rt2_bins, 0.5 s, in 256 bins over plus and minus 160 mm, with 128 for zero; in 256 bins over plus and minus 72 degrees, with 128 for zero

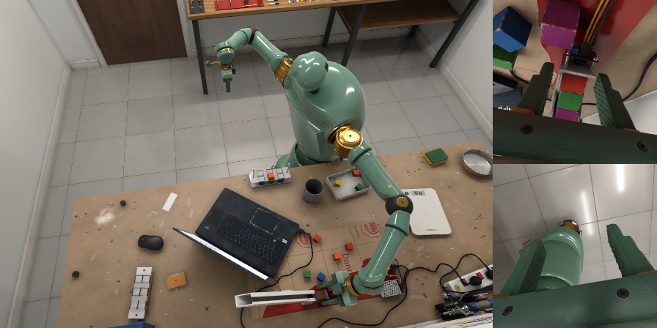R 398 -392 912, 0 0 -100, -29 -96 0, 68. L 502 675 805, 59 -19 -79, 30 95 0, 46. Base. Camera 846 708 2036, -24 -47 -85, -89 45 0

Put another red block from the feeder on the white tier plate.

0 128 128 128 128 128 128 97 129 128 127 128 128 128 255 128 128 128
